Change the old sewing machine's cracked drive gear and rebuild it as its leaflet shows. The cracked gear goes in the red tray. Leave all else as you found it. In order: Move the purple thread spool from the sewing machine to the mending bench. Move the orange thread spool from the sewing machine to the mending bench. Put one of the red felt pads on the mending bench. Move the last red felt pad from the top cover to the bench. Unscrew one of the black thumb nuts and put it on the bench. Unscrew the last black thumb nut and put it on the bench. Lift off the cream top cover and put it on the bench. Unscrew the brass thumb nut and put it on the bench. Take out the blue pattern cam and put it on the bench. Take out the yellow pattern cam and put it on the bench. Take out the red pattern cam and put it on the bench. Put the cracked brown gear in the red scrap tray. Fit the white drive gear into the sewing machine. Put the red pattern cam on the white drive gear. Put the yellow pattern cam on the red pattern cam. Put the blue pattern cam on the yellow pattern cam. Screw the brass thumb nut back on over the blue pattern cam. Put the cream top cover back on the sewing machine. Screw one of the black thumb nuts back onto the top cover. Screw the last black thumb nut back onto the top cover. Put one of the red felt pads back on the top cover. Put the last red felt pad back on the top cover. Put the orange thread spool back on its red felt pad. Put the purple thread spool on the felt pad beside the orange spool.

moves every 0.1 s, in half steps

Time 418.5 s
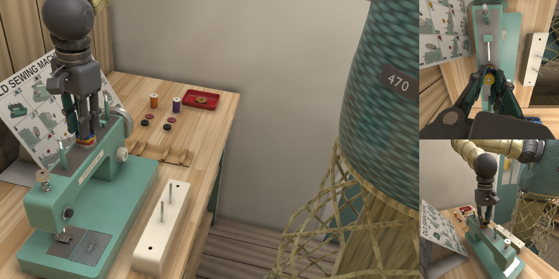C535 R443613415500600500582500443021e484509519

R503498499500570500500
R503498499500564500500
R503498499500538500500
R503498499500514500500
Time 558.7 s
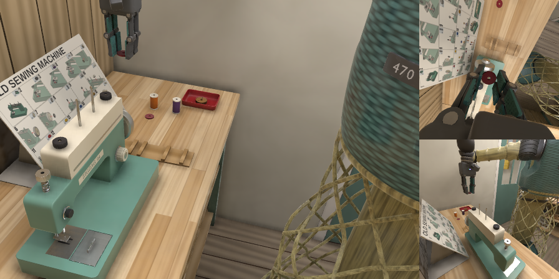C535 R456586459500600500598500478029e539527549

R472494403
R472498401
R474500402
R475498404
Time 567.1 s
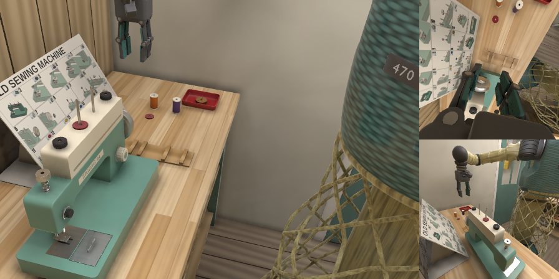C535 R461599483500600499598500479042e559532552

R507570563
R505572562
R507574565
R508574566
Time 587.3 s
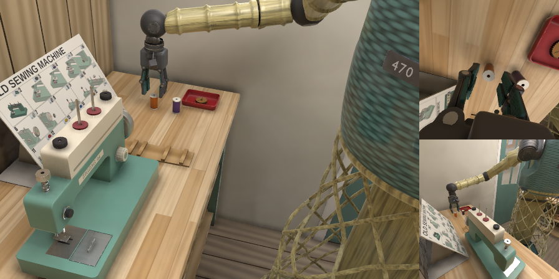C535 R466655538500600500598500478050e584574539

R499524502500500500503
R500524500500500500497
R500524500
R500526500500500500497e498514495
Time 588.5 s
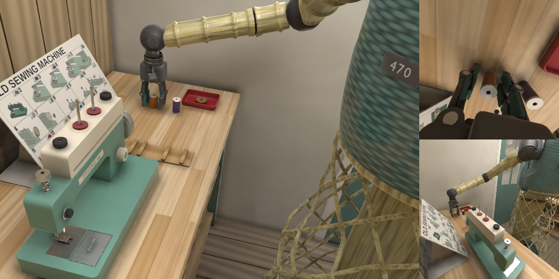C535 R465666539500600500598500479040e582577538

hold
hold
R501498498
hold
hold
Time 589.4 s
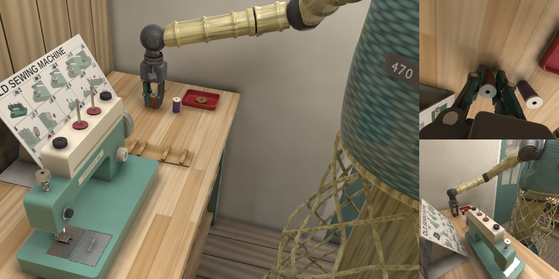C535 R465666539500600500598500479027e582577538

hold
hold
R500492500
R500482500
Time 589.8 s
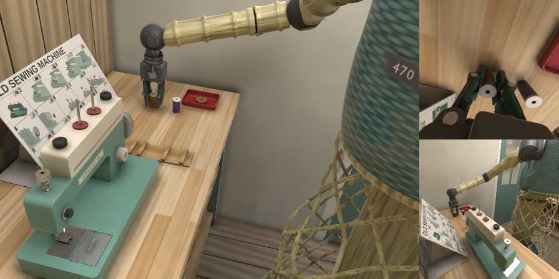C535 R465665539500600500598500479027e581577538

R500468500e506494500
R501456498
R503450499
R503446499
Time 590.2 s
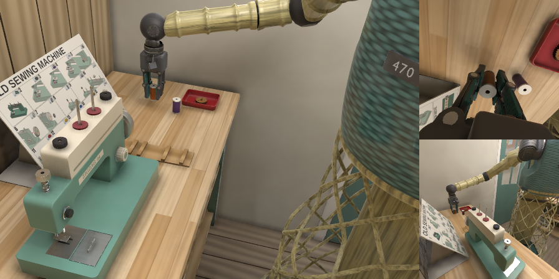C535 R465656539500600500598500479027e583574539

R499444497e506486507
R500444496
R500446489
R500446483
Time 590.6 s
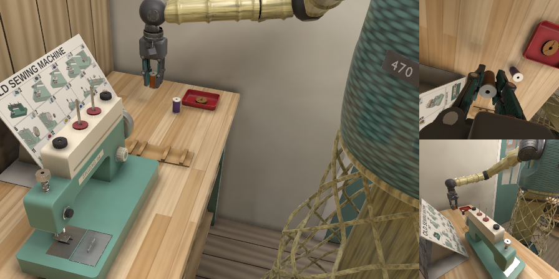C535 R465644538500600500598500479027e585570541

R497444469e499492504
R494440455
R494438439
R493434426e483494506
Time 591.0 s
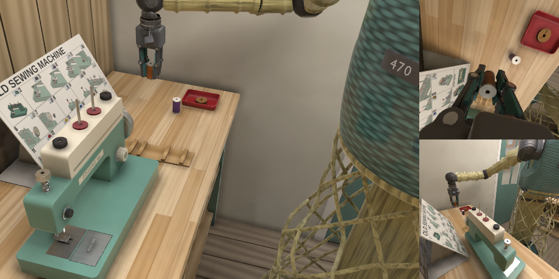C535 R464630527500600500598500479027e584568542

R492432422
R492430422
R495430421e470494505
R497434419
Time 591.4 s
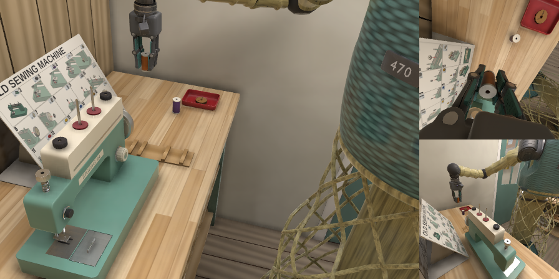C535 R463615510500600500598500479027e579566543

R495434421
R491436425e454466514
R488436427e447448520
R490436427
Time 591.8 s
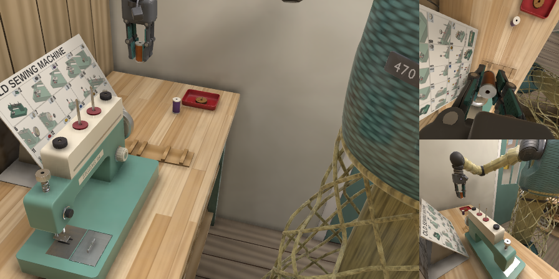C535 R461600493500600501598500479027e570559546

R490438427
R490438427e439446513
R489444418
R488452409
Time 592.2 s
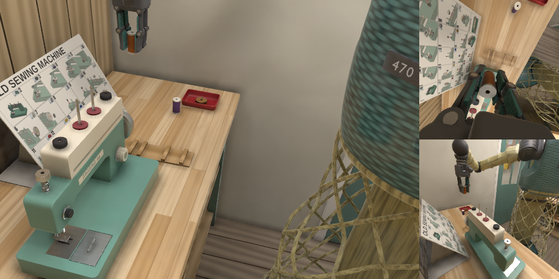C535 R459588476500600500598500479027e556550548

R483460403
R479470401
R477484405
R474494408
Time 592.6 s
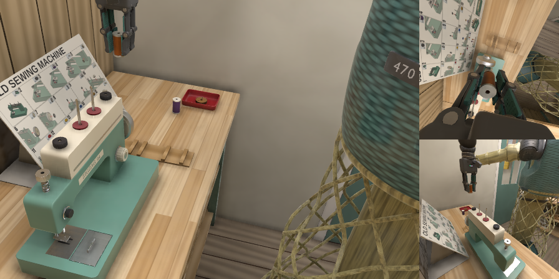C535 R455583455500600501598500479027e535539546

R471498411
R470500413
R472498418
R476498426
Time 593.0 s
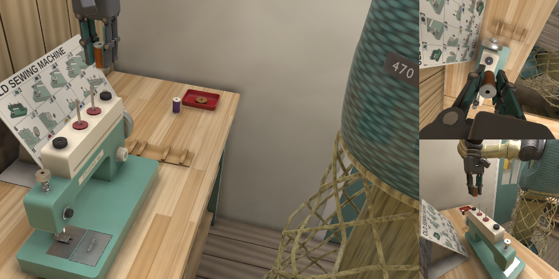C535 R449583437501600501598500479027e514524540

R479498438
R483500450
R487506467
R492514482
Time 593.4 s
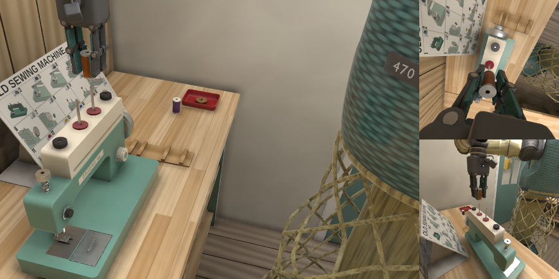C535 R446584428500600500598500479027e502515533

R497518492
R499516497
R501510498
hold
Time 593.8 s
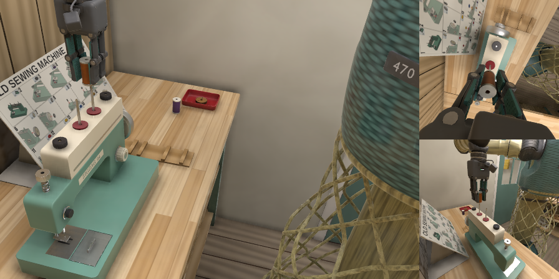C535 R446587427500600500598500479027e501514533

hold
R500498500
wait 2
R503500497
R506502496
R506504496
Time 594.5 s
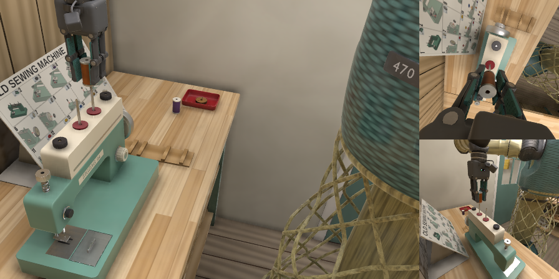C535 R446587427500600500598500479027e501514533

R503504497
R503506499
R502506501
R500506500
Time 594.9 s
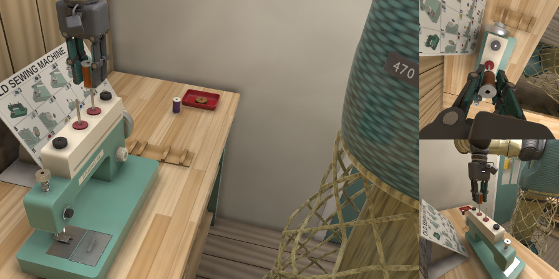C535 R446588427500600500598500479027e501514533

R501506498
R501506498
R501506498
hold
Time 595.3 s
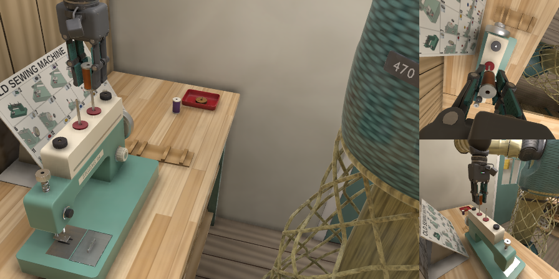C535 R446590427500600500598500479027e500514532

hold
hold
R501504498
R501508498
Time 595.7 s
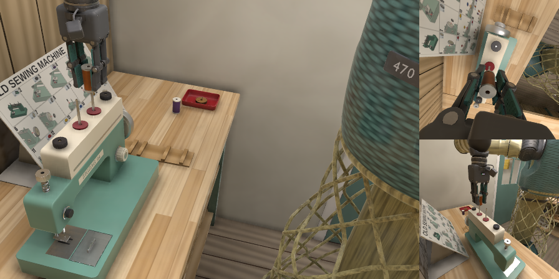C535 R446591427500600500598500479027e500514532

R503510499
R503510499
R503510499
R501508498
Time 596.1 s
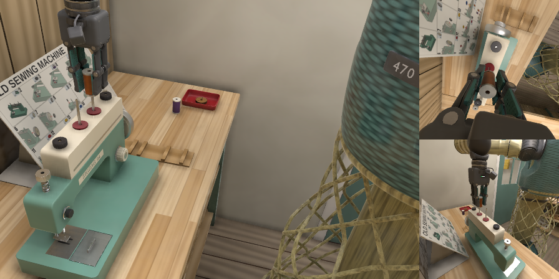C535 R446593427500600500598500479027e500514532

R501504496
hold
hold
R501508498
R501516498
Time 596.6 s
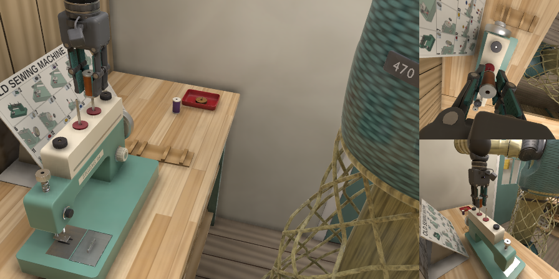C535 R446594427500600500598500479027e500514532

R501518496
R501520496
R501520496
R501520498
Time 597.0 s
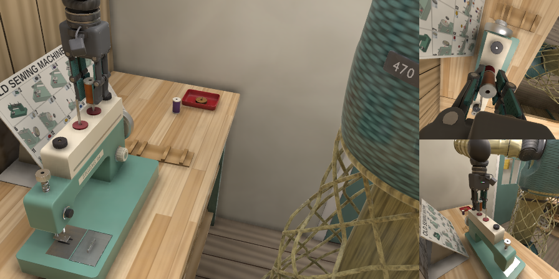C535 R446599427500600500598500479027e499514531

R501518498499502502500
R501516498
R501516498500500500500
R501514498
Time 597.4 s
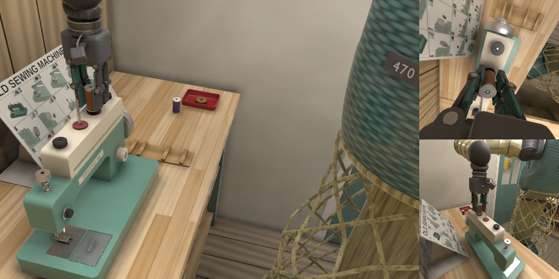C535 R446603427500600500598500478027e498514531

R503508499
hold
hold
R501502498500500500523
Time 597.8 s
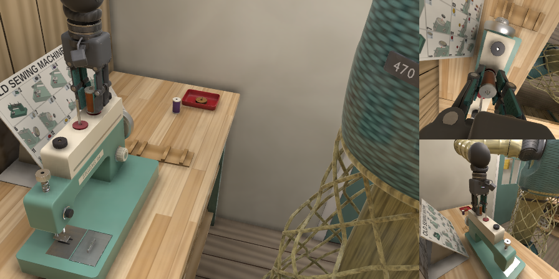C535 R446604427500600500598500478026e498514531

hold
hold
hold
R503498499
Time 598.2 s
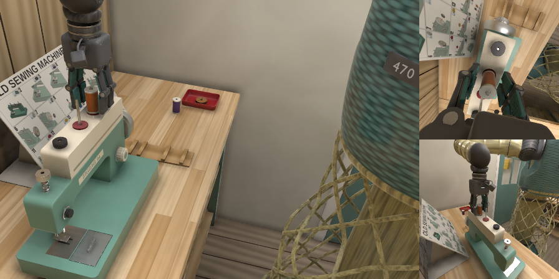C535 R446604427500600500598500478050e498514530

hold
hold
hold
R501482498
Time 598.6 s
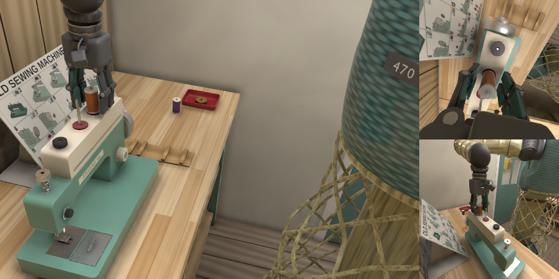C535 R446603427500600500598500478050e498514531

R503464499
R503450499
R501442498
R501438498
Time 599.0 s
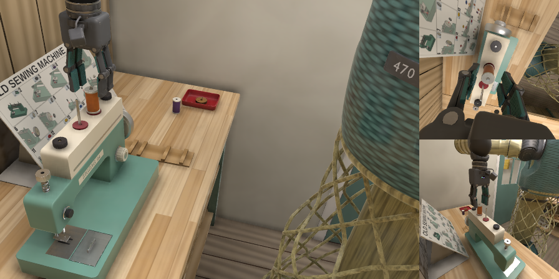C535 R447592427499600500598501478050e500514532

R503440503
R512456524
R519476550
R525492572
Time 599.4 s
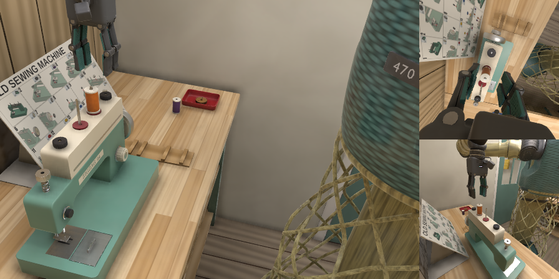C535 R449584434499600499598501478050e508520537

R527500584
R529504591
R527502595
R530504593
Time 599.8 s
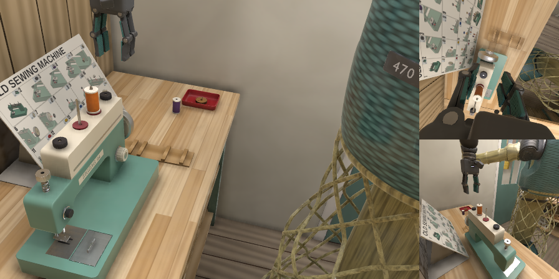C535 R455584455499600499598500478050e531538545

R530510592
R530520592
R531530590
R530538587
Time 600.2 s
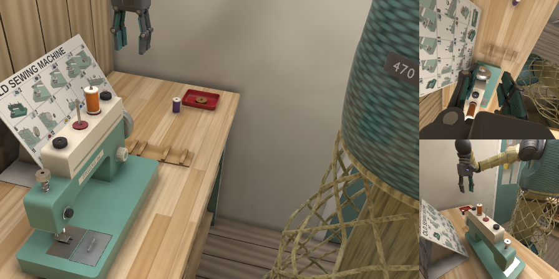C535 R461589475500600499598500478050e553551547

R532546582
R533554575
R533558573
R534560572
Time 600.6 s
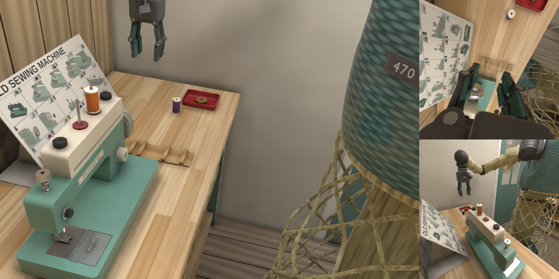C535 R468601492500600499598500478050e572557547

R532560571
R530560570e566516490
R531560568
R531560568
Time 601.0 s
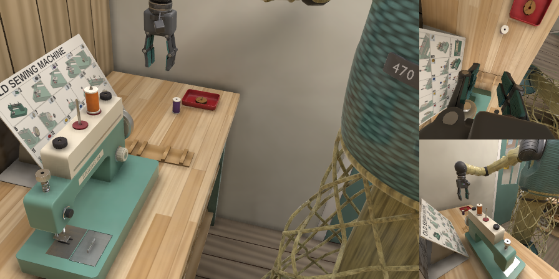C535 R475615508500600499598500478050e588560545

R531558568
R531556568e550508488
R532554566e542482497
R531554564e530450510
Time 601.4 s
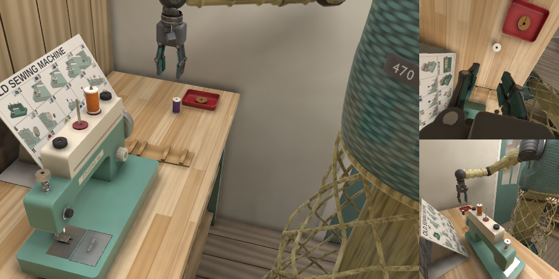C535 R481628523500600499598500478050e599559544

R526554560e515432517
R522550547
R518548535e508484501
R515550523e497480507
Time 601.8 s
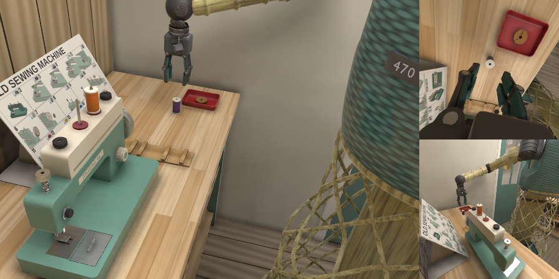C535 R486639533500600500598500478050e601550546

R508552512e484472513
R504552506
R500548500
R501538498
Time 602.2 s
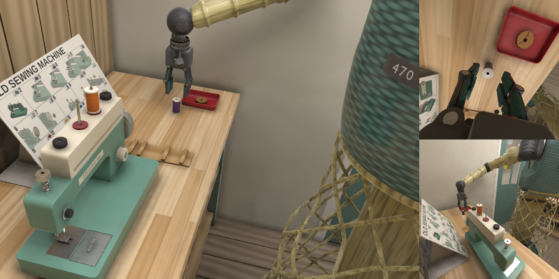C535 R486651534500600500598500478050e598548547

R501528498
R501516498
hold
hold
hold
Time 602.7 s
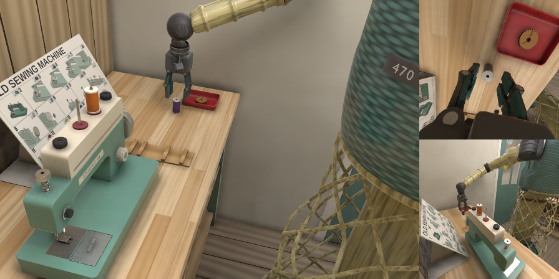C535 R486654534500600500598500478050e597549547

R501508498500500500503
R501518498500500500503
R501522498500500500494
R498524499500500500493
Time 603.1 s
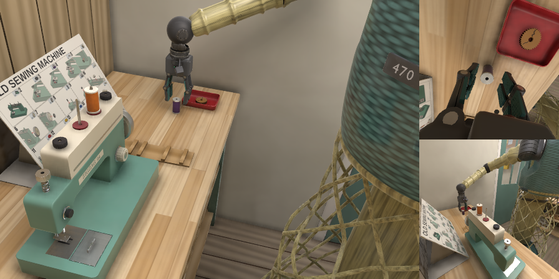C535 R487657534500600500598500478052e596550547

R498524499
R496522499
R498522499e493514497
R500524500
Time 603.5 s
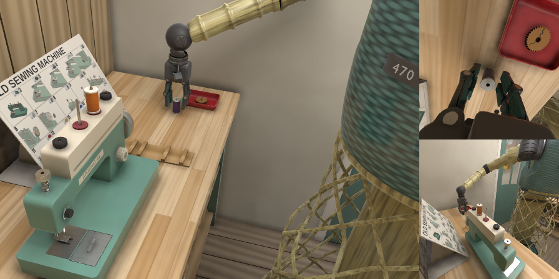C535 R486663534500600500598500478046e593552547

R500520500
R500514500500500500503
R501506498502500501503
R501500498502500501503
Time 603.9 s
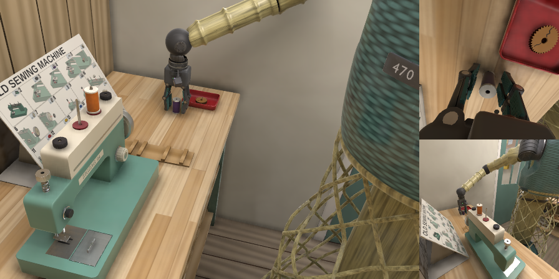C535 R486666534500600500598500478048e592554547

R501498498500500500495
R500498500500500500472
hold
hold
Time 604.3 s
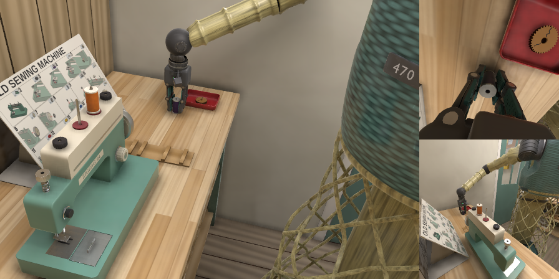C535 R486666534500600500598500478026e592554547

R501500498
hold
hold
R501492498
R500482500
